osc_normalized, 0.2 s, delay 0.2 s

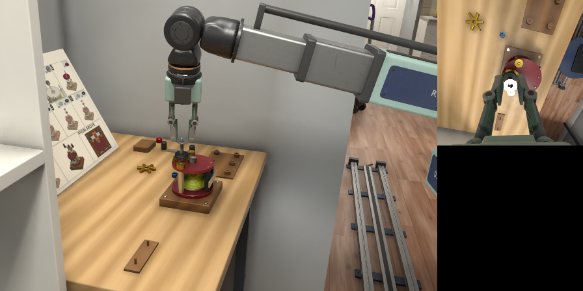R 710 -23 146, 4 -16 -99, -99 -13 -1, 23. Base. Camera 557 847 466, 8 -93 -36, -99 -10 4

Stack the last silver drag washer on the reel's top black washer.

[0.000, 0.000, -0.015, 0.000, 0.000, 0.000, 0.55, 0.000, 0.000, 0.000]
